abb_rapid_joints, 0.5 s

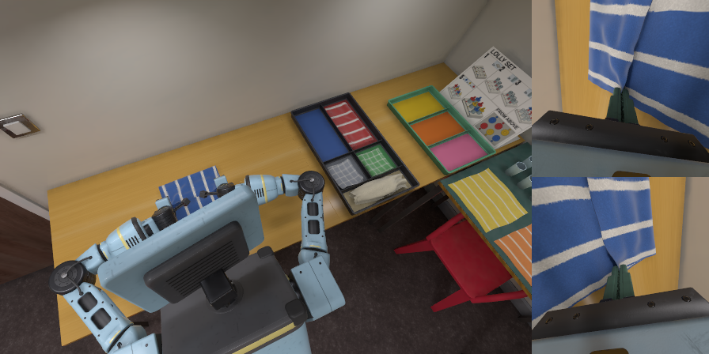R joints 121 33 -95 110 -131 78 -8, 601 -118 842, 61 0 -79, 79 0 61, 1. L joints 123 33 -96 111 -131 78 -6, 595 118 843, 61 0 -79, -79 0 -61, 2. Torso joints 313. Base. Camera 55 -47 1943, 41 -22 -89, -40 -92 4
T_ROB_R: MoveAbsJ [121.1,33.0,-94.5,109.7,-131.2,78.5,-7.7], vmax, fine, tool0;
T_ROB_R: g_MoveTo 1.4;
T_ROB_L: MoveAbsJ [122.6,33.2,-96.1,111.1,-130.7,78.2,-5.7], vmax, fine, tool0;
T_ROB_L: g_MoveTo 1.8;
Set_torso [313.2];
Set_base [0.0,0.0,0.0];

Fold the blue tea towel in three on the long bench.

T_ROB_R: MoveAbsJ [120.3,33.6,-95.4,112.5,-136.5,78.6,-4.8], vmax, fine, tool0;
T_ROB_R: g_MoveTo 0.0;
T_ROB_L: MoveAbsJ [121.7,33.9,-97.1,113.8,-136.3,78.5,-2.4], vmax, fine, tool0;
T_ROB_L: g_MoveTo 0.0;
Set_base [-0.2,0.0,0.0];
